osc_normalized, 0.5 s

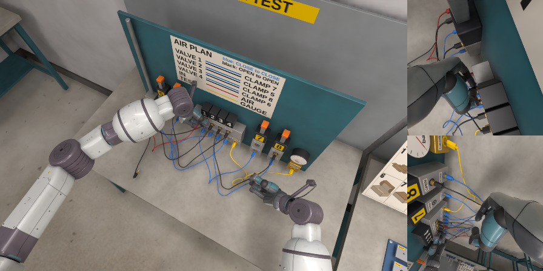R 827 -262 975, 20 98 -3, 0 -3 -100, 8, tips 24 38 133, 26 78 135, 9 54 93. L 977 26 932, 26 -65 -72, 6 -73 68, 0, tips 21 -45 133, 27 -72 136, 9 -56 79. Base. Camera 467 -288 1949, 40 25 -88, 48 -87 -3

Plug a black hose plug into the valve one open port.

[0.000, 0.000, 0.000, 0.000, 0.000, 0.000, 0.87, 0.000, 0.000, 0.000, 0.000, 0.000, 0.000, 0.000, 0.000, 0.000, -0.002, 0.003, -0.002, 0.000, 0.000, 0.000, 0.83, 0.009, 0.052, 0.003, -0.007, -0.052, -0.003, 0.000, 0.009, 0.037, 0.000, 0.000, 0.000]
